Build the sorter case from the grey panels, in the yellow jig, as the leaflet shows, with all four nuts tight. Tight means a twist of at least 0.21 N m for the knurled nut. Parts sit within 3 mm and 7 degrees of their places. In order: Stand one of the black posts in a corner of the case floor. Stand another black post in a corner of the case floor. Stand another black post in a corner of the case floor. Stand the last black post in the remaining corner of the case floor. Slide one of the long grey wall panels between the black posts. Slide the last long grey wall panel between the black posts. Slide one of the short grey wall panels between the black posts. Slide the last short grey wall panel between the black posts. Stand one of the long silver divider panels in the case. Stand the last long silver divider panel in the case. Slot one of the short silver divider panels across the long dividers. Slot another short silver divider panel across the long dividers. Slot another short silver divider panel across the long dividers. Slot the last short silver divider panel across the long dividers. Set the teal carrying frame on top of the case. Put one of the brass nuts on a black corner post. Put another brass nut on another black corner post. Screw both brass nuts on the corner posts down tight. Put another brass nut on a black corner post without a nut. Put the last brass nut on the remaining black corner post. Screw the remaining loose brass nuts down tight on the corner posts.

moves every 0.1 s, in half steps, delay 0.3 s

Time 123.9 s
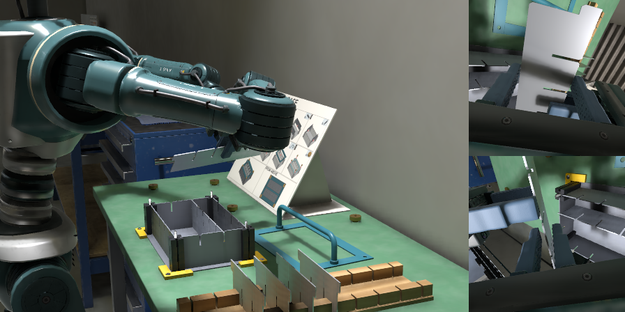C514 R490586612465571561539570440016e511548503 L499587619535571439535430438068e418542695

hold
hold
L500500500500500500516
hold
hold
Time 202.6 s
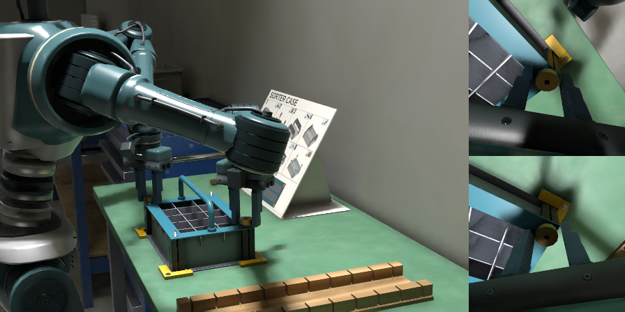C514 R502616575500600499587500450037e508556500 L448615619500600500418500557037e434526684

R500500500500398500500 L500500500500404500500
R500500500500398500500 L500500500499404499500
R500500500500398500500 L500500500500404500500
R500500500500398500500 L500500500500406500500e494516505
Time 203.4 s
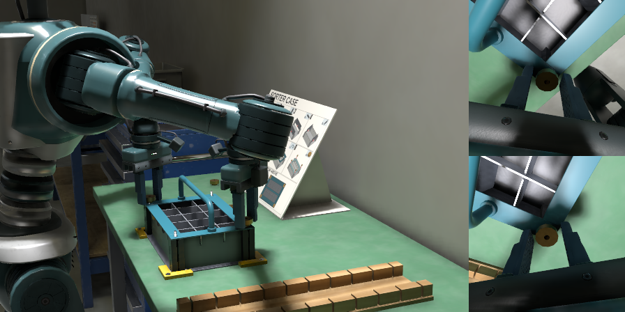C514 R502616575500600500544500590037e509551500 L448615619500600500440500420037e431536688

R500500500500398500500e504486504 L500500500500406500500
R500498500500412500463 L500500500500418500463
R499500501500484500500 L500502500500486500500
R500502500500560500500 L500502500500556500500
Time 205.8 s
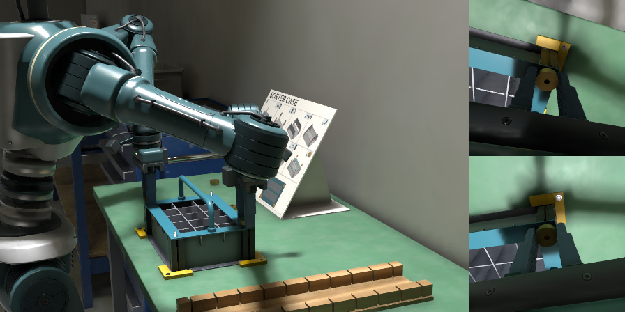C514 R502616575500600499532500405025e507558500 L448615619500600500471500596027e435522683

R500502500500602500500 L500502500500596500500
R500502500500604500500e496510498 L500502500501596499500e511480482
R500502500500602500500 L500502500501596499500
R500502500500586500512 L500502500500582500510
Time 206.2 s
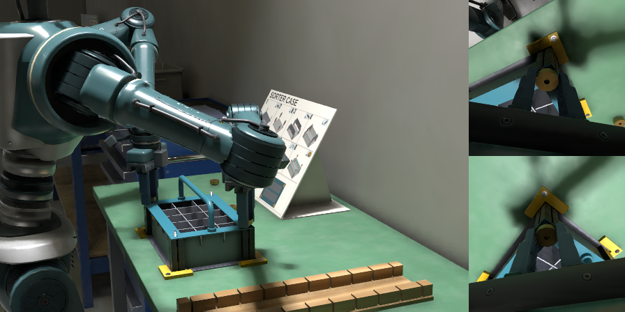C514 R502616575500600499458499409025e506561500 L448615619500600500542500591027e436518680

R500502500500516500500 L500502500500514500500
R500500500500442500500 L500502500500444500500
R500498500500404500500 L500500500500410500500e495516510
R500500500500398500500 L500498500500406500500
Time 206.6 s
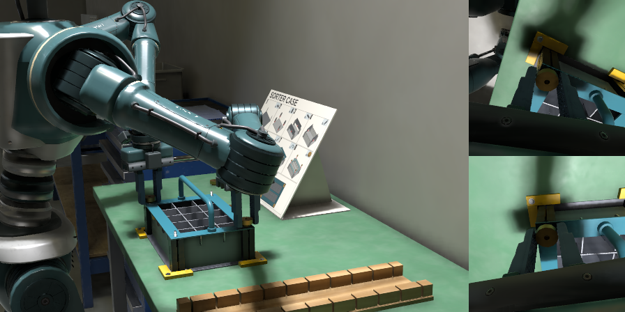C514 R502616575499600499412499452027e505564500 L447615619500600500585500552028e438514677

R500500500500398500500 L500498500500404500500
R500500500500398500500 L500500500500404500500
R500500500500398500500e507480499 L500502500500404500500
R500500500500398500500 L501500499500404500500
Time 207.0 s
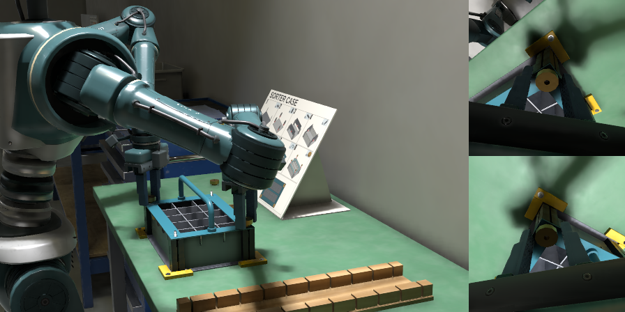C514 R502616575500600499462499408037e506562500 L448615619500600500538500593037e437517679

R500500500500398500500 L500500500500406500500e495518507
R500500500500398500500 L500500500500406500500
R500500500500398500500 L500500500500404500500
R499500501500400500500 L500500500500404500500e492518512
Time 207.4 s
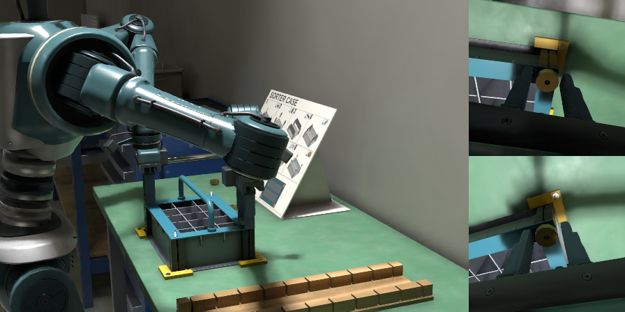C514 R502616575500600499537499407037e507558500 L448615619500600500467500594037e436522682

R500500500500400500500 L500500500500406500500
R500500500499398501500 L500500500499404499500
R500500500500398500500 L500500500499404499500
R501500501500398500500 L500500500500404500500e496518504
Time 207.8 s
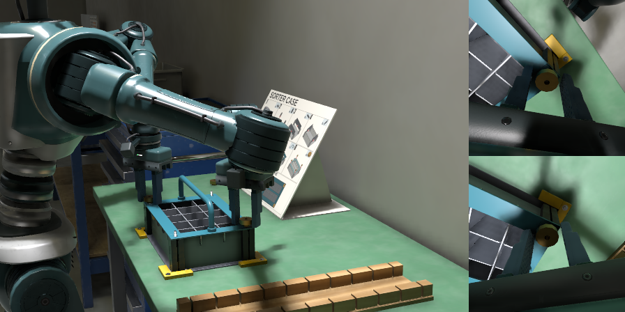C514 R502616575500600499591500459037e508556500 L447615619500600501413500549037e434526684

R500500500500398500500 L500500500500406500500
R500500500500398500500 L500500500500406500500
R500500500500398500500e504486502 L500502500500404500500
R500500500500398500500 L500502500500404500500
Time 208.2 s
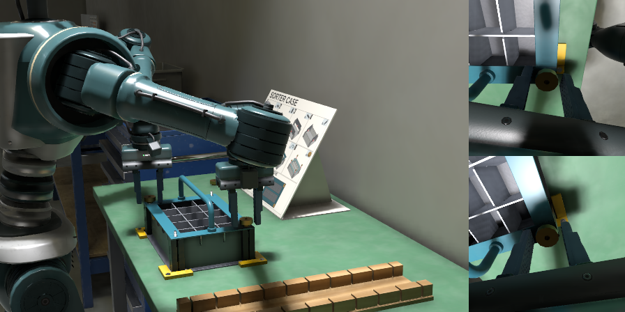C514 R502616575500600499594500534037e509554500 L448615619500600500402501479037e432531686

R500498500500398500500 L500500500500404500500e493518507
R500500500500398500500 L500500500500404500500
R500500500500398500500 L500500500500404500500
R500500500500398500500e504484504 L500500500500404500500e493520501
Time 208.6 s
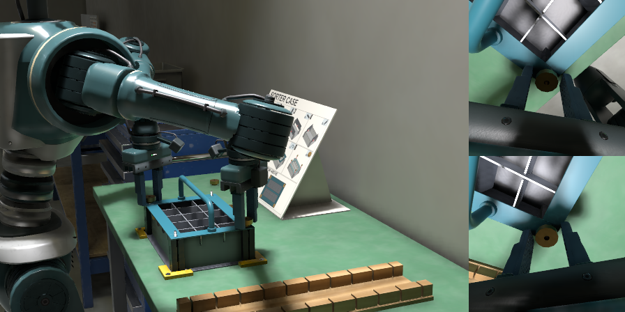C514 R502616575500600500552500585037e510551500 L448616619500600500433501426037e431537688

R500500500500398500500 L500500500500406500500
R500500500500406500500 L500500500500412500500
R500500500500442500500 L500500500500444500500
R500500500499478499500
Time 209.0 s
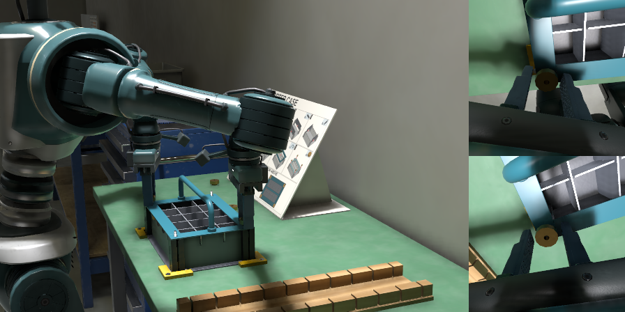C514 R502616575500600500469500595037e510549501 L448615619500600501508501400037e429541689

hold
hold
R500500500500548500463 L500500500500544500463
R500500500501594501500 L500500500500586500500e510474496
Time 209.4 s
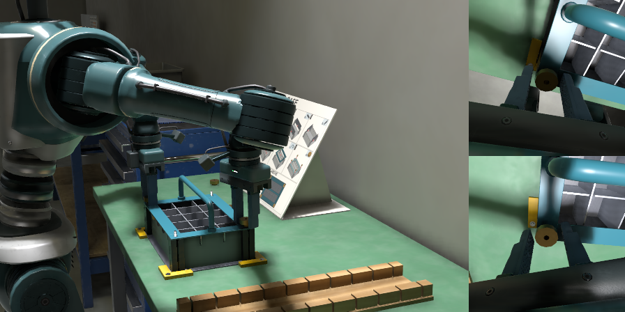C514 R502616575500600500437500578037e510547501 L448615619500600500541500409037e428544689

R500500500501610501500 L500500500500602500500
R500500500500610500500 L500500500500604500500
R500500500500610500500 L500500500500604500500e510474493
R500500500500610500500 L500500500500604500500
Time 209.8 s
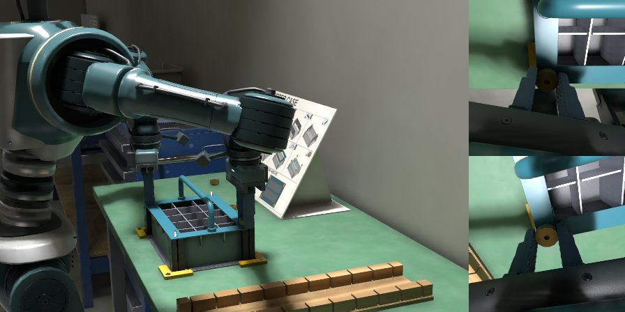C514 R502616575500600500477500597026e510549501 L448616619500600501501501400026e429542689

R500500500500610500500e499506501 L500500500500604500500
R500500500500612500500 L500500500500604500500
R500500500500610500500 L500500500500604500500e509474492
R500500500500610500500 L500500500500606500500
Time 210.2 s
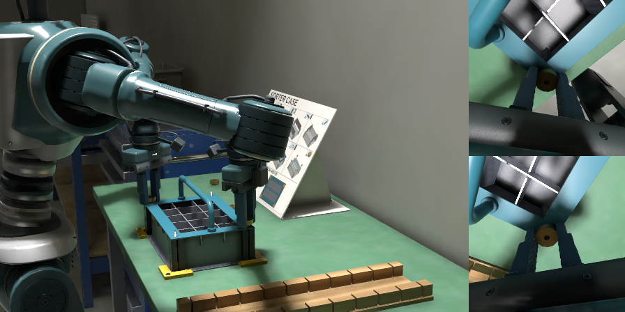C514 R502616575500600500547500588025e509551500 L448616619500600500438501422025e431536688

R500500500500610500500 L500500500500604500500
R500500500500610500500 L500500500500602500500e511474488
R500500500500610500500 L500500500500604500500
R500502500500610500500 L500500500500604500500
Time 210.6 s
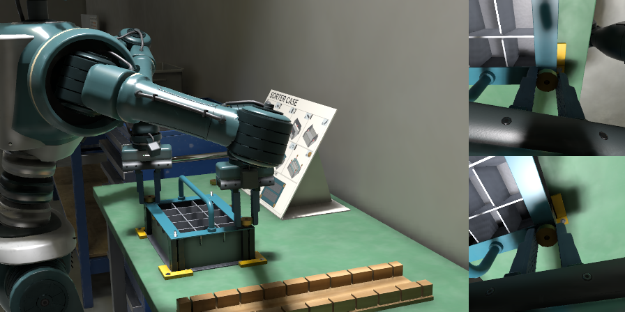C514 R502616575500600499599500515025e509554500 L447616619500600500400500499025e432531686

R500502500500610500500 L500500500500604500500
R500502500500610500500e497508497 L500500500500604500500e509476486
R500502500500612500500 L500500500500604500500
R500502500500610500500 L500502500500602500500
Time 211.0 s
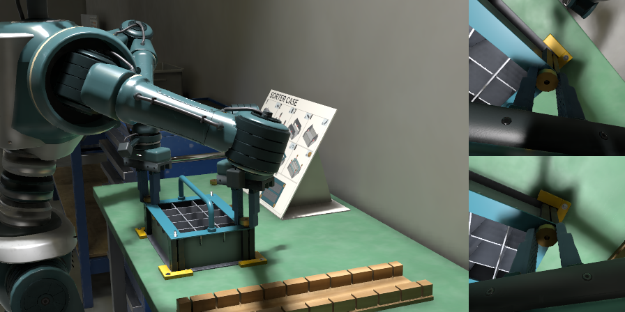C514 R502616575500600499577500437025e508557500 L447616619500600500428500570025e434526684

R500502500500610500500 L500502500500602500500e509474486
R500502500500610500500 L500502500500604500500
R500502500500610500500 L500502500500604500500
R500502500500610500500 L500502500500604500500
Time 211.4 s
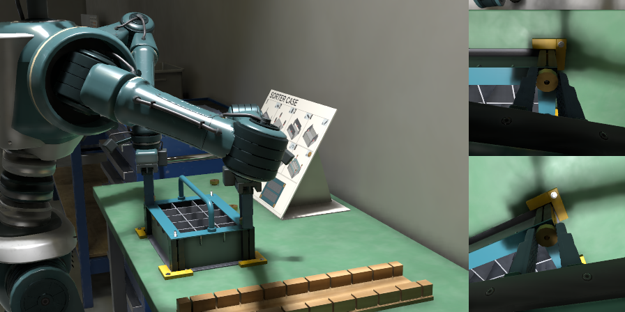C514 R502616575499600499505499400025e507559500 L447616619500600500498500600025e436521682

R500502500500610500500 L500502500500604500500
R500502500500596500512 L500502500500590500512e508480482
R500502500500520500500 L501502499500520500500
R500500500500440500500e506486500 L501500499500446500500
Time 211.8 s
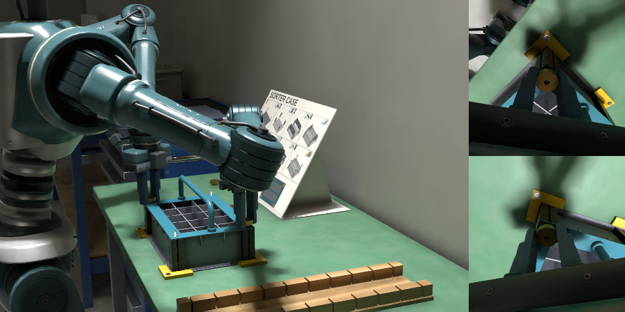C514 R502616575499600500430499429025e506563500 L447616619500600500569500572025e438516679

R500498500500404500500 L501500501500408500500
R500500500500398500500 L500500500500402500500
R500500500500398500500 L500500500500404500500
R500500500501396499500 L500500500500402500500
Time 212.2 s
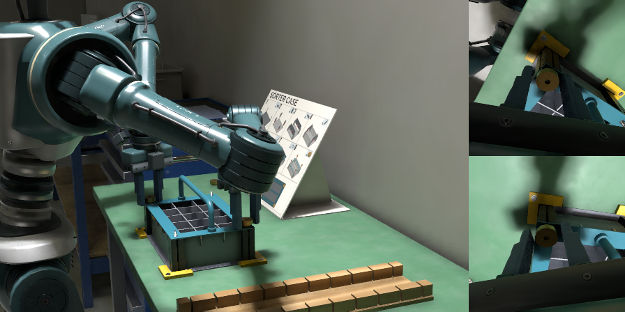C514 R502616575499600500431499427037e505563500 L448616619500600500568500573037e438515677

R500500500500396500500 L499502501500402500500
R500500500500398500500e507482502 L500500500500404500500e494518511
R500500500500398500500 L500500500500404500500
R500500500500396500500 L500500500500402500500
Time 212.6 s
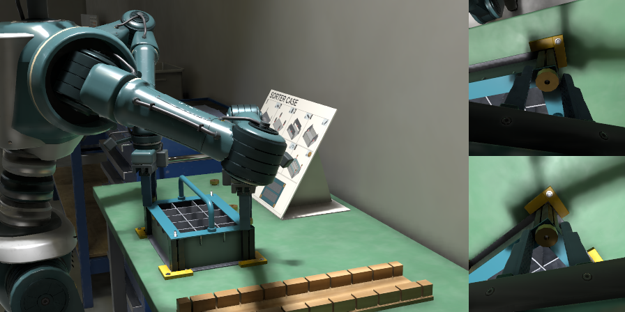C514 R502616575500600500502500400037e506560500 L448616619500600500501500600037e436520681

R500500500500398500500 L500500500500404500500
R500500500500398500500 L500500500500404500500e494516508
R500500500500398500500 L500500500501404499500
R500500500500398500500 L500500500501404499500
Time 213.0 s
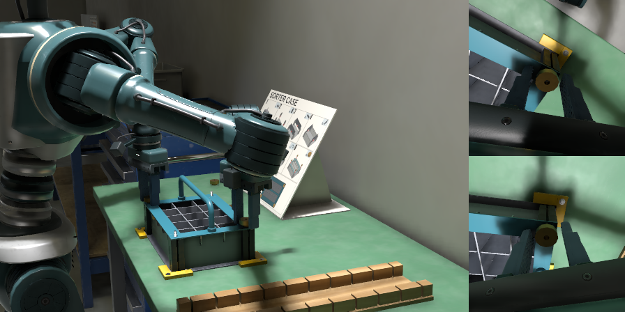C514 R502616575500600499572500430037e508557500 L447616619500600500434500575037e435525683

R500500500500396500500 L500500500500402500500
R500500500500398500500e506482500 L500500500499404499500
R500500500500398500500 L500500500499404499500e493520504
R500500500500398500500 L500502500500402500500
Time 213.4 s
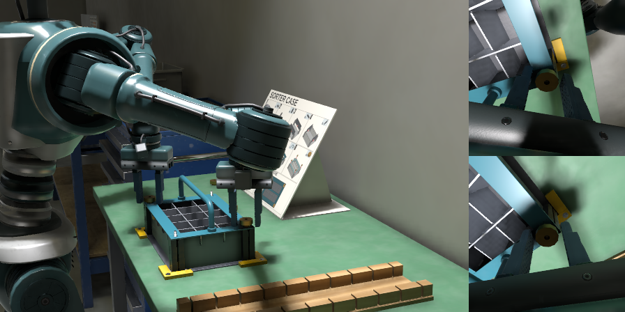C514 R502616575500600499600500500037e508555500 L448616619500600501401500512037e433529685

R500500500500398500500 L500500500500404500500
R500500500500398500500 L500500500500404500500
R500500500500396500500 L500500500500404500500e494520503
R501498501500398500500 L500500500500404500500
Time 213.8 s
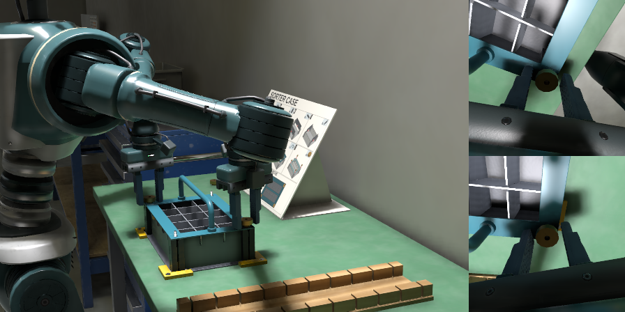C514 R502616575500600500572500570037e509552500 L448616619500600501418501443037e431534687

R500500500500398500500 L500500500500404500500
R500500500500396500500 L500502500500404500500e491524505
R500500500500398500500 L500502500500404500500
R500500500500412500463 L500500500500416500463
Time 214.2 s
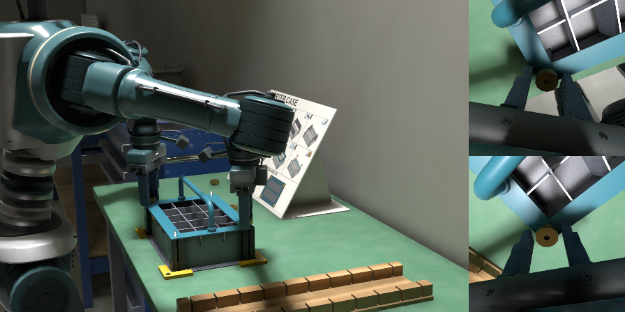C514 R502616575500600500502500600037e510550501 L447616619500600501477501403037e430539688

R500500500500484500500 L500500500500484500500e500500500
R500500500500560500500 L500500500500556500500
R500500500500596500500e500504503 L500500500500592500500
R500500500500602500500 L500500500500596500500
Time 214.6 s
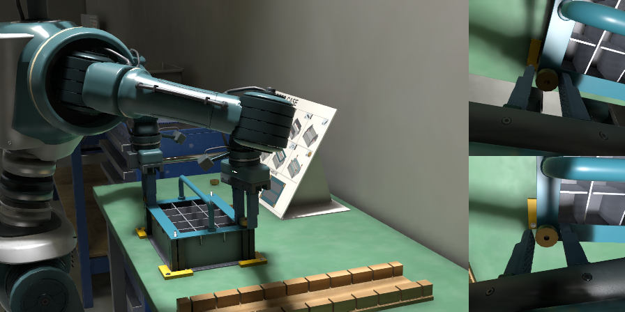C514 R502616575500600500441500581030e510548501 L447616619500600500537500407029e428544689

R500500500500604500500 L500500500500598500500e512474492
R500500500500604500500 L500500500500598500500
R500500500500602500500 L500500500500596500500
R500500500501602501500 L500500500500596500500e510474493
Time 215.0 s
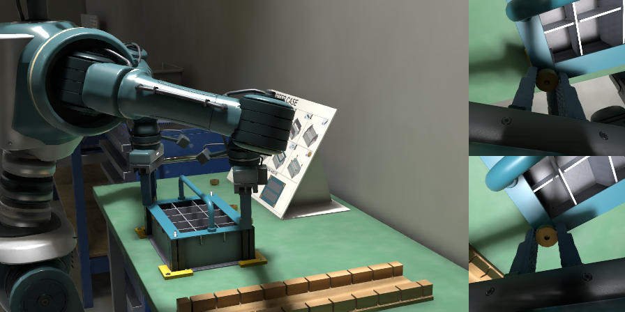C514 R502616575500600500507500600025e510549501 L447616619500600500473500404027e429540689

R500500500501602501500 L500500500500596500500
R500502500500604500500 L500500500500596500500
R500502500500604500500 L500502500500598500500
R500502500500602500500 L500502500500598500500e509476492
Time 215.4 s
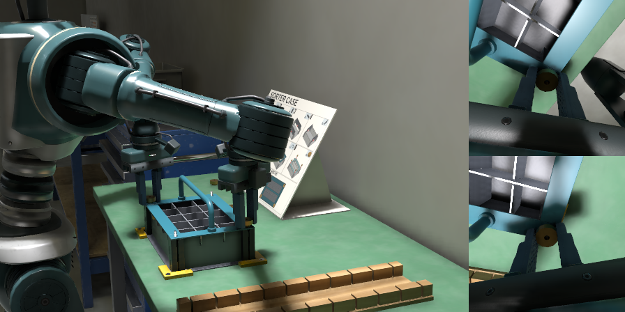C514 R502616575500600500568500574025e509552500 L447616619500600500421500439027e431535687

R500502500500602500500 L500502500500596500500
R500502500500604500500e499506499 L500502500500598500500
R500502500500602500500 L500502500500596500500
R500502500500604500500 L500502500500598500500e509476489
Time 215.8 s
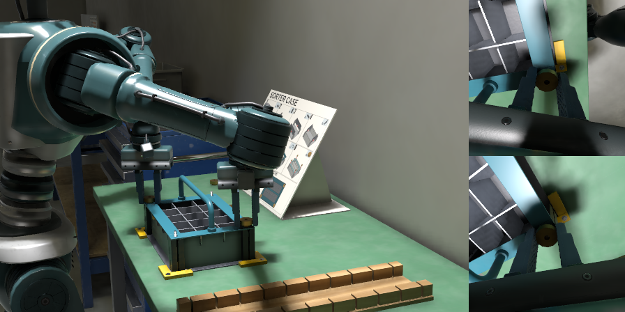C514 R502616575500600499600500496025e509555500 L447616619500600500401500517027e433530686

R500502500500604500500 L500502500500598500500
R500502500500602500500 L500502500500596500500
R500502500500602500500 L500502500500596500500e509478486
R500502500500604500500 L500502500500598500500
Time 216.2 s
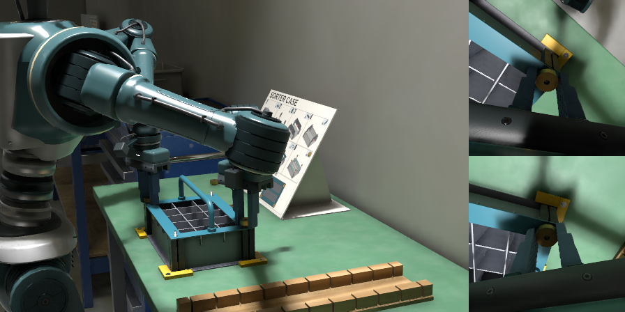C514 R502616575500600499568499427025e508556500 L447616619500600500438500578027e435525684

R500502500500604500500 L501502499500598500500
R500502500501602499500 L501502499500596500500
R500502500501602499500 L501502499500596500500e509478484
R500502500500604500500 L500502500500598500500
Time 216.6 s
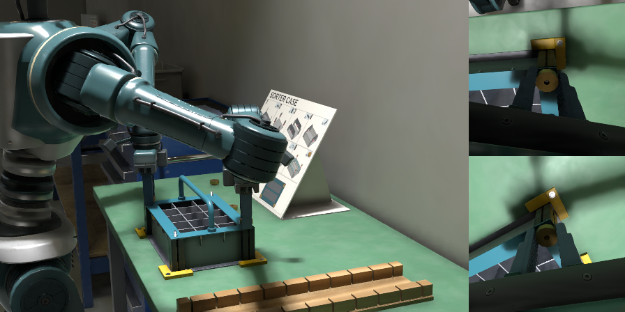C514 R502616575500600499497499400025e507560500 L447616619500600500506500600026e436520681

R500502500501604501500e496510498 L500502500500598500500
R500502500500596500500 L500502500500590500500
R500502500500560500500 L500502500500556500500
L500502500500520500500
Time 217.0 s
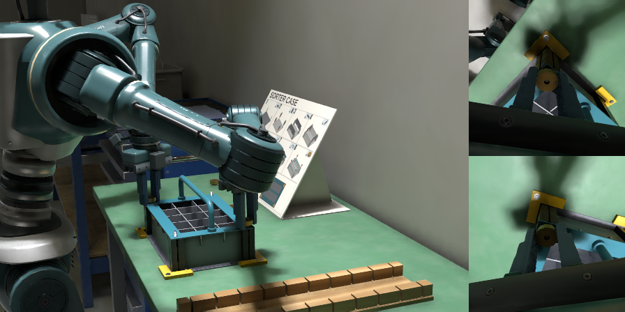C514 R502616575500600499428499431025e505563500 L447616619500600500571500570025e438516678

hold
hold
R500502500500454500512 L500502500500458500512
R500502500500408500500 L500502500500414500500e497516511
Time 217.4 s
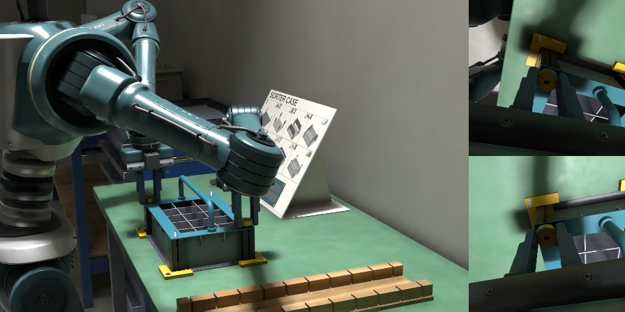C514 R502616575499600499408499461025e505564500 L447616619500600500591500542025e438513676

R500502500500390500500 L500502500500398500500
R500502500500388500500 L501502501500396500500
R500502500500390500500 L501502501500396500500
R500500500500390500500 L500502500500396500500e495520510
